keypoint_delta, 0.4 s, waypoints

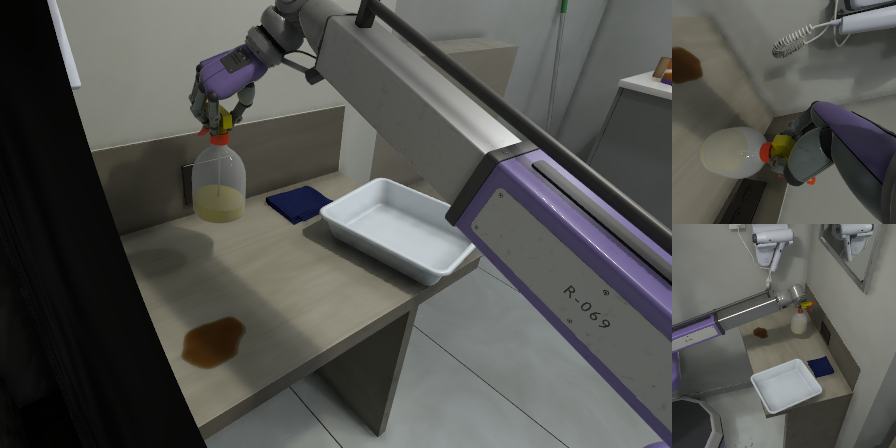R -171 272 699, -28 91 32, -75 0 -66, 15, tips 16 29 122, 24 59 122, 5 59 123, -12 59 119, -27 57 107. Camera 534, 5 54 84, 100 -9 0

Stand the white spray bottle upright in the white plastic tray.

R580495504494500493514500514t504536482i496480492m500489495r500494498l500500500
